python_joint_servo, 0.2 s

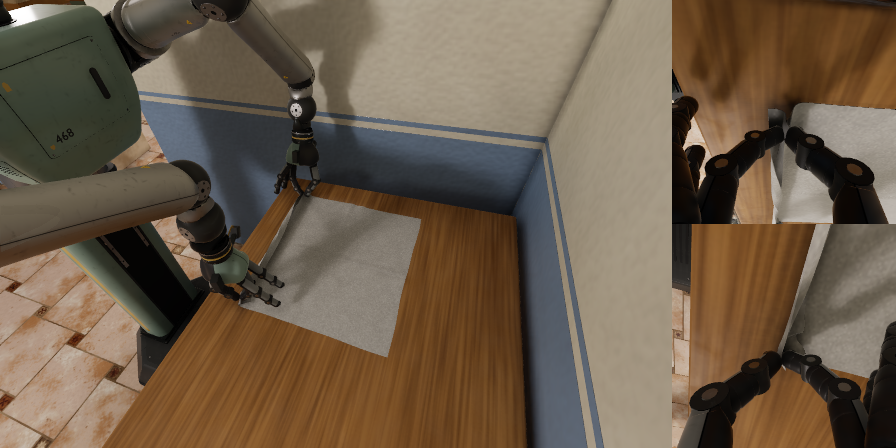R joints 98 26 -116 112 -67 -3 155, 449 -110 32, 1 -1 -100, 94 34 1, 0, tips 0 -11 146, 23 88 141, 0 5 148, -23 84 143. L joints 113 -14 142 115 58 3 -1, 447 258 32, 2 -30 -95, 100 0 2, 0, tips 0 9 146, 23 -77 145, 0 -7 148, -23 -77 145. Torso joints 715. Camera 809 -389 641, -27 64 -72, 94 33 -6
right.servo_j([1.703, 0.451, -2.028, 1.962, -1.161, -0.055, 2.702])
right.gripper.move(0.000)
right.move_thumb(0.000, -0.011, 0.146)
right.move_index(0.023, 0.088, 0.141)
right.move_middle(0.000, 0.005, 0.148)
right.move_ring(-0.023, 0.084, 0.143)
left.servo_j([1.977, -0.246, 2.476, 2.010, 1.007, 0.048, -0.024])
left.gripper.move(0.000)
left.move_thumb(0.000, 0.009, 0.146)
left.move_index(0.023, -0.077, 0.145)
left.move_middle(0.000, -0.007, 0.148)
left.move_ring(-0.023, -0.077, 0.145)
torso.move(0.715)

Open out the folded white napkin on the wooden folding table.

right.servo_j([1.677, 0.444, -2.034, 1.926, -1.149, -0.068, 2.718])
right.move_thumb(0.000, 0.005, 0.138)
right.move_index(0.023, 0.088, 0.140)
right.move_middle(0.000, -0.019, 0.135)
right.move_ring(-0.023, 0.089, 0.139)
left.servo_j([1.945, -0.235, 2.486, 1.972, 0.994, 0.041, -0.007])
left.move_thumb(0.000, -0.005, 0.140)
left.move_middle(0.000, 0.014, 0.138)
left.move_ring(-0.023, -0.078, 0.145)
